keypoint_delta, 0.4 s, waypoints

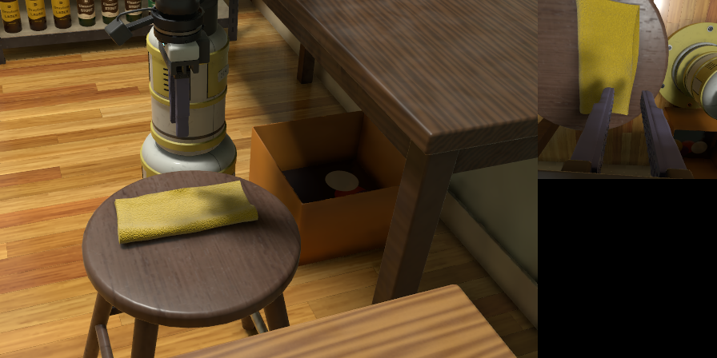R -96 522 820, 0 100 0, -33 0 95, 28. Camera 1137, 4 60 80, 100 -7 0

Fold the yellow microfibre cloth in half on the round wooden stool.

R500487499500500502500500502
